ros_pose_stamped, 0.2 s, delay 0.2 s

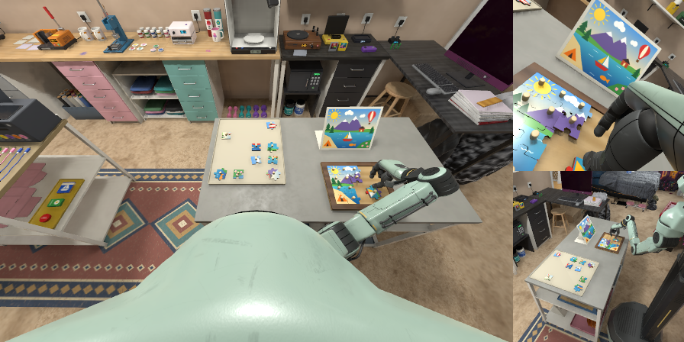R 477 -536 83, 4 1 -100, 99 -10 4, 14, tips 20 33 149, 20 80 151, 8 52 90, -14 48 80. Base. Head 0 57. Camera 100 -18 754, 54 1 -84, 0 -100 -1
pose: {position: {x: 0.4773, y: -0.5361, z: 0.0832}, orientation: {x: 0.742, y: 0.670, z: 0.016, w: 0.011}}
gripper: {position: 0.0141}
thumb: {thumb_x: 0.0196, thumb_y: 0.0328, thumb_z: 0.1491}
index: {index_x: 0.0201, index_y: 0.0801, index_z: 0.1505}
middle: {middle_x: 0.0082, middle_y: 0.0520, middle_z: 0.0896}
ring: {ring_x: -0.0136, ring_y: 0.0481, ring_z: 0.0796}
base: {forward: 0.0000, left: 0.0000, turn_left: 0.000}
head: {pan: 0.000, tilt: 1.000}

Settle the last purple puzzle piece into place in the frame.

pose: {position: {x: 0.4984, y: -0.5193, z: 0.0831}, orientation: {x: 0.826, y: 0.563, z: 0.007, w: 0.009}}
thumb: {thumb_x: 0.0194, thumb_y: 0.0321, thumb_z: 0.1488}
index: {index_x: 0.0196, index_y: 0.0793, index_z: 0.1503}
middle: {middle_x: 0.0081, middle_y: 0.0523, middle_z: 0.0891}
ring: {ring_x: -0.0137, ring_y: 0.0489, ring_z: 0.0789}
base: {forward: -0.0001, left: 0.0000, turn_left: 0.000}
